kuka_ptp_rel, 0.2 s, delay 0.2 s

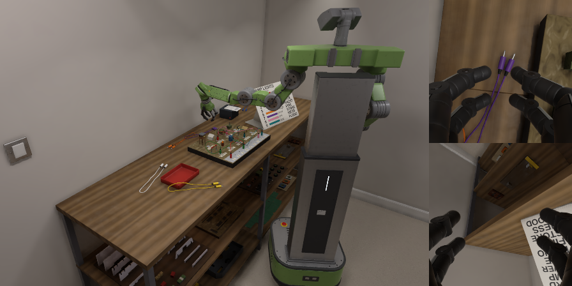R joints -11 -40 70 93 33 -106 -55, 500 -115 156, 57 10 -82, -17 99 0, 90, tips 18 -53 147, 18 53 147, -18 53 147, -18 -53 147. L joints 66 32 45 20 64 -119 42, 400 676 103, 36 -17 -92, -42 -91 0, 21, tips 19 19 146, 18 -18 146, -18 -18 146, -18 19 146. Torso joints 759. Base. Camera -1530 496 921, 88 7 -47, 8 -100 0

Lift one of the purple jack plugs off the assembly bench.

R: PTP_REL {A1 0.05, A2 0.36, A3 -0.42, A4 0.04, A5 0.02, A6 0.03, A7 -0.04}
R: GRIP(90.6)
L: PTP_REL {A1 0.01, A2 -0.08, A3 -0.25, A4 0.46, A5 0.12, A6 -0.19, A7 0.16}
L: GRIP(21.3)
SET_torso({t1 -6.6})
